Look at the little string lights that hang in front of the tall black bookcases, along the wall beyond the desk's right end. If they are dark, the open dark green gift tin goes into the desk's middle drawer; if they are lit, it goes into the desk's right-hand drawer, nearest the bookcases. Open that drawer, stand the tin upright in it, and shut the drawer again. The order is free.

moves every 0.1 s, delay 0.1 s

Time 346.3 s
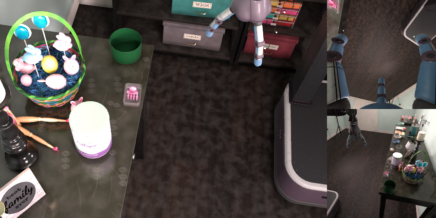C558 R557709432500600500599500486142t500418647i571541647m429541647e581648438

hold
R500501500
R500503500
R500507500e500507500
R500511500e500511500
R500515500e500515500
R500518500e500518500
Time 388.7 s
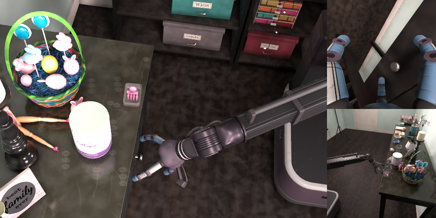C558 R500819396436577509424436511140t500422647i567539646m432539646e563772401

R491499502i501502500m501501501
R494499502
R496500501
R497500500
R497500500
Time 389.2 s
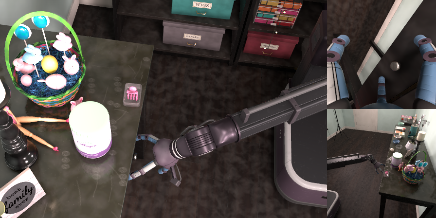C558 R497819397436576509424435510140t500422647i568539647m433539647e559772402

hold
R498500500
Rm500501500
R498500500
R498500500m499501500
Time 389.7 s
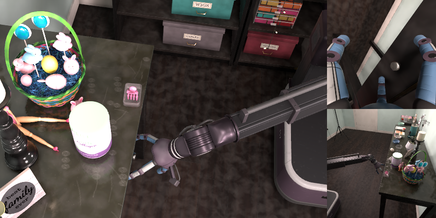C558 R496819397436576509424435510140t500422647i568539647m433539647e558772402

R498500500m499501499
hold
R499500500
hold
Ri500501500
R500500500
hold
R499500500m499502500
R498500500
Ri501501499
R500500500500500500500m499502499
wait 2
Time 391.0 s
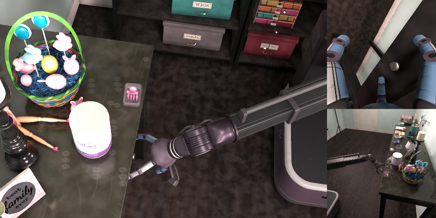C558 R495819397436576509425435510141t500422647i568539646m432539646e558772402

hold
Ri500501500
hold
R502501500t500497500i502502500m497503500
R515501498t500496500i504503500m495504500
R530501496i503502500m495504499
R543500494i501500500m499500500
R546500493i499499501m501498501
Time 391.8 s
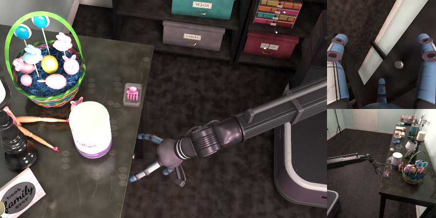C558 R504819396436576509425435510142t500418647i572542646m427543646e566772402

R541500493m502498501
R532500494
R518500497
R508500499
hold
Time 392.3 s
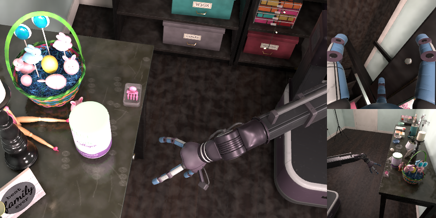C558 R517819395436576509425435510142t500418647i571541647m429541647e579772401

hold
hold
hold
hold
hold
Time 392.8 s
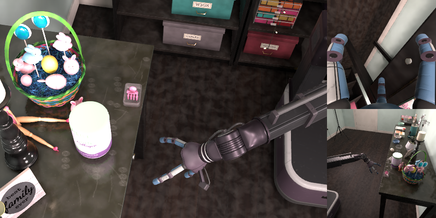C558 R518819395436576509425435510142t500418647i571541647m429541647e579772401

hold
hold
hold
hold
hold
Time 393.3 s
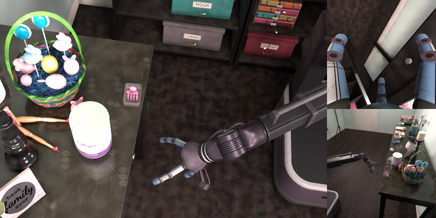C558 R518819395436576509424435510142t500418647i571541647m429541647e579772401

done
